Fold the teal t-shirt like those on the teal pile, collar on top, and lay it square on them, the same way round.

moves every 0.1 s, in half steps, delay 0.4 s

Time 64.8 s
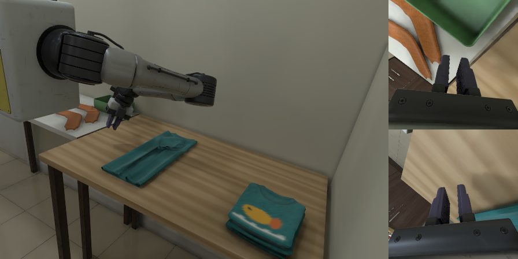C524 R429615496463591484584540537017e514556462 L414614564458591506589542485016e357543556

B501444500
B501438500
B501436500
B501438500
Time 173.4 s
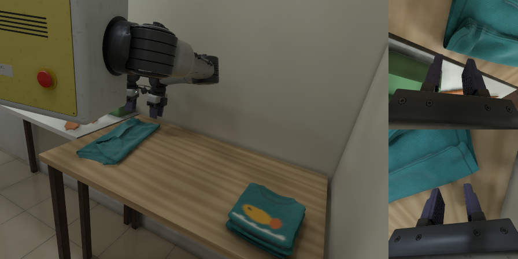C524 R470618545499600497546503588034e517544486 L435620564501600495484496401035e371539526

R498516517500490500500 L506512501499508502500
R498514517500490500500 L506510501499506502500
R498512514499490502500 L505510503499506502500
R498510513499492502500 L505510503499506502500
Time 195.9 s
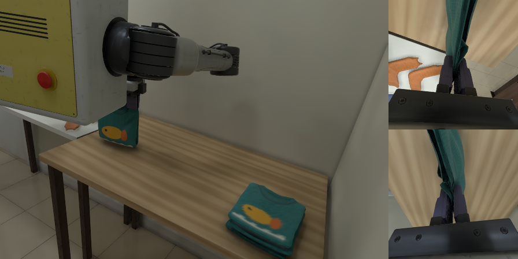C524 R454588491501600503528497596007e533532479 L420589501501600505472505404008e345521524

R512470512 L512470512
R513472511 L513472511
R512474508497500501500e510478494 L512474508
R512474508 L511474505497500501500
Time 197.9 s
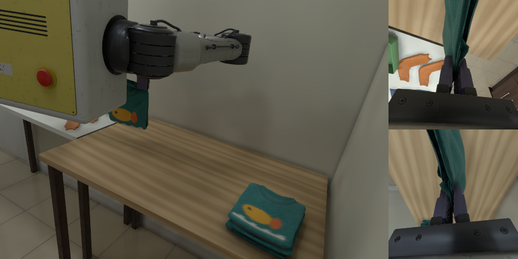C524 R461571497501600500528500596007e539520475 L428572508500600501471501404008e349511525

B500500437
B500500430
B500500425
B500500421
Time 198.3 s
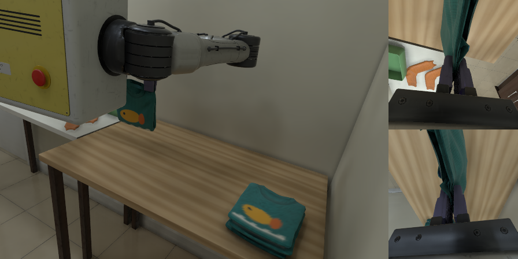C524 R470571493501600500538500593007e545520464 L438572507500600501462501407008e361511532

B500500418
B500500417
B500500417
R500500500 B500500419
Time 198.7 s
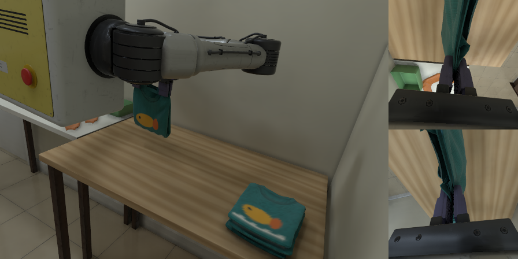C524 R486571482501600500555500583007e553520438 L457572502500600501445501417008e387511541

B500500422
B500500427
B500500433
B500500441
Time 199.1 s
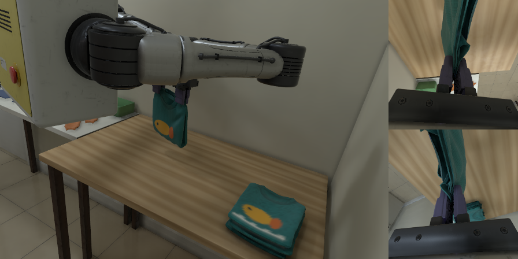C524 R502571464500600500573500568007e557520406 L478572490500600501426501432008e420511546

B500500448
B500500457
B500500468
B500500479
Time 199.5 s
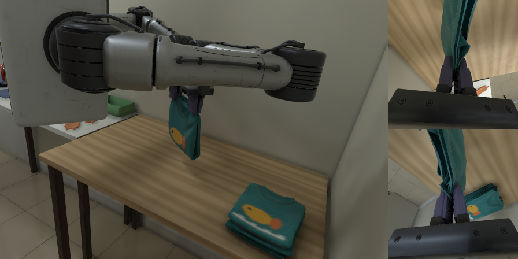C524 R512571446500600500586500551007e553520377 L495572476500600501414501450008e449511543

B500500490
hold
hold
hold
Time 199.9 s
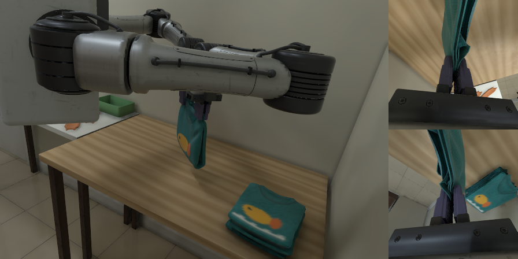C524 R516571434500600499592500539007e548520360 L503572466500600500408501461008e466511538

hold
hold
R508500493500498500500 L505500489498498499500
R515500483498494499500 L510500478496494498500
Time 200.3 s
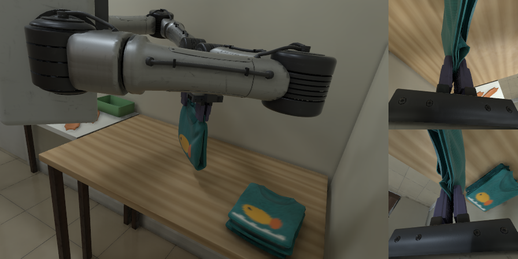C524 R516571432500600499593500537007e547520358 L504572465501600501407501463008e469511537

R521500475498492499500 L514500471496494498500
R524500474498492499500 L514500471496494498500
R526500475498492499500 L515500469496492498500
R527500471496492498500 L517500466496490498500
R529500467496492498500 L518500462495490497500
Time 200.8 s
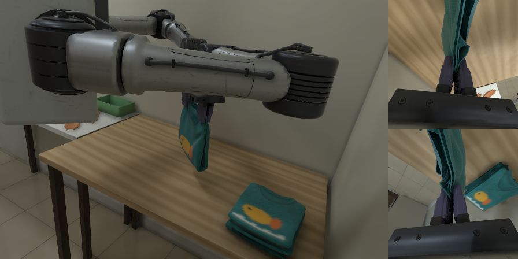C524 R518571430501600499592500540007e547520356 L505572462501600499408501460008e470512536

R532500466496490498500 L521498461495490497500
R532500466496490498500 L522498459495490497500
R533498465495488497500 L521500457495490497500
R534500461495488497500 L522500455495488496500
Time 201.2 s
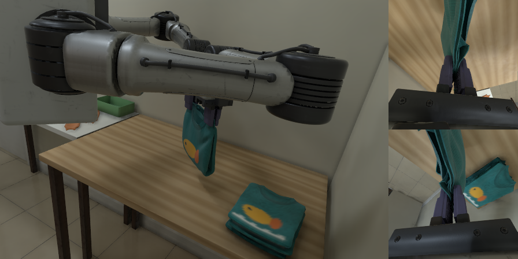C524 R524571424501600497589500546007e547520349 L508572455502600497411501455008e475513532

R535500459496488498500 L523500453495488496500e529496463
R535502459497488496500 L525500452495488497500
R537500460495488496500 L525500452495486497500
R537500460495486496500 L524500451495486496500
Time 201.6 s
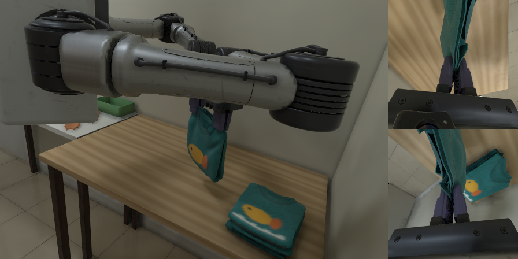C524 R530570417503600494585500553007e546520342 L513572447505600493415500448008e480514526

R538498458496486498500 L524498450495486496500
R538500458496486498500e487492458 L525498448495488496500
R538500458495488496500 L527500449495488496500
R537500460495488496500 L526500450494486495500
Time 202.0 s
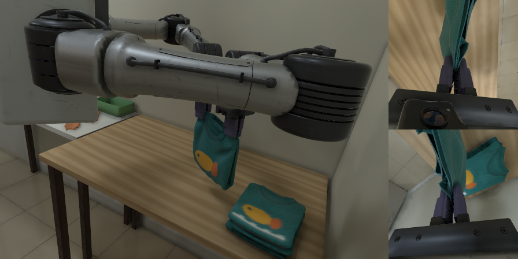C524 R538571408506600492580500560007e544519333 L518572436508599490420500440008e486514518

R535500459495486496500 L524498451494486495500e521498457
R534500461497486496500 L524500451495488496500
R535500464497488496500 L524500451495488496500
R534500466497488496500 L523500453495488496500
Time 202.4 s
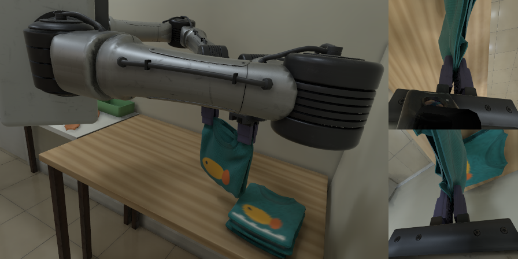C524 R546571400509599490574500568007e541518325 L523572426511599488426501433008e492515509

R532500466495488496500 L524500456495488496500
R532500466497488496500 L523500458495488496500
R531500468497490496500 L520500459497488496500
R528500469497490496500 L519500460498490495500
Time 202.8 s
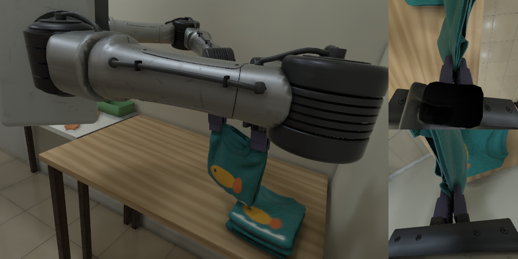C524 R553571392512599489567500574007e538518317 L528572415516598486433500426008e496516500

R525500472497490496500e489494481 L518500462498490495500
R524500474497490496500 L518500467497490496500
R523500476499492497500 L517498468497492496500
R519502478499492497500 L517498470497492496500
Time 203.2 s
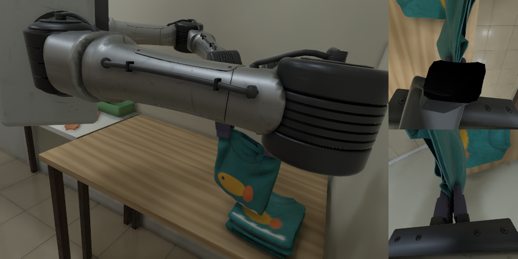C524 R560571385515598488561501579007e535519312 L532572406519597485439500421008e499517492

R517502479499494497500 L513500473497494496500
R511500487499496497500 L508500484
Le502492492
hold
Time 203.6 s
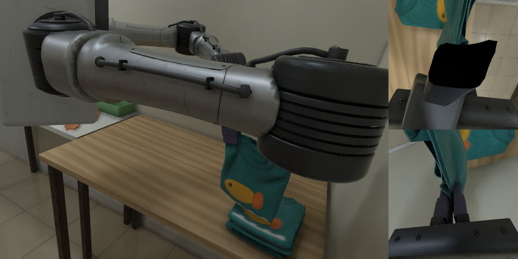C524 R564571379517598488556501583007e533518308 L536572399523596485444500417008e501518484

hold
L498500499500498500500
hold
hold
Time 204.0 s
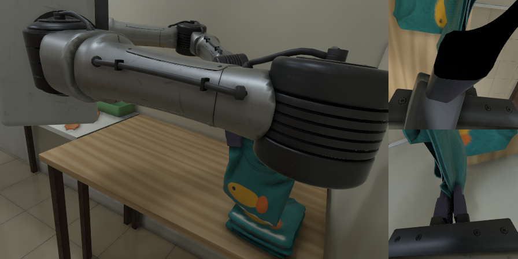C524 R566570377519597488554500584007e532518306 L538572396524596485446500416008e501518481

hold
hold
hold
hold
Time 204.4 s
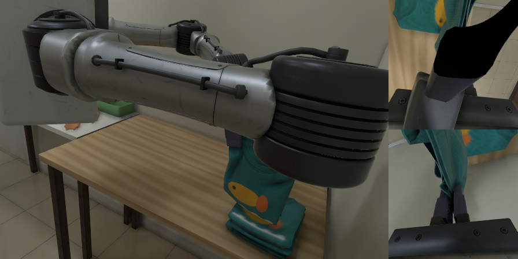C524 R566571377519597488554500584007e532518306 L537572396524596485447500415008e501517481

hold
hold
hold
hold
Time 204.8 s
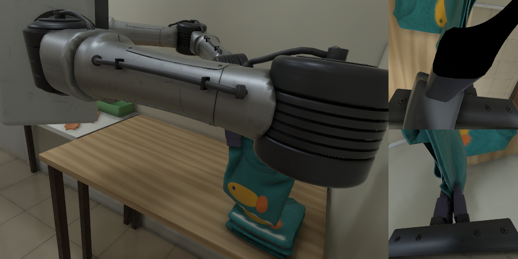C524 R566570377519597488554500584007e532518306 L537572396524596485447500415008e501517481

hold
hold
hold
hold
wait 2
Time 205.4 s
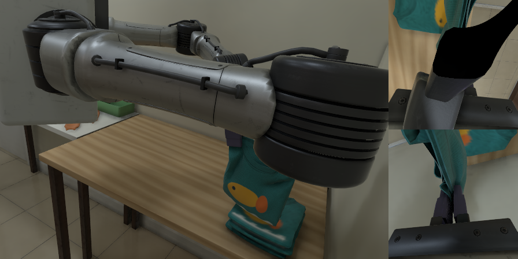C524 R566570377519597488554500584007e532518306 L537572396524596485447500415008e501517481

R503500493 L503498493
R508502484498500499500 L505498485499498497500
R509502478 L506498478
R506504478497498496500 L506502478499500497500
R506504478 L507502481497500496500
R508506479499500497500 L507504481497500496500
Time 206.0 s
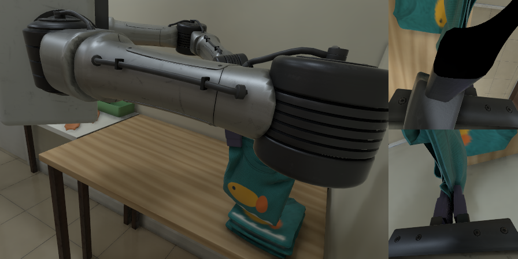C524 R566571377519597488554500584007e532518306 L538572396524596485447500415008e501517480

R508506479499500497500 L507506481497500496500
R507508481497500496500 L507508481
R506508483 L506508483497500496500
R507510486497500496500 L505508485
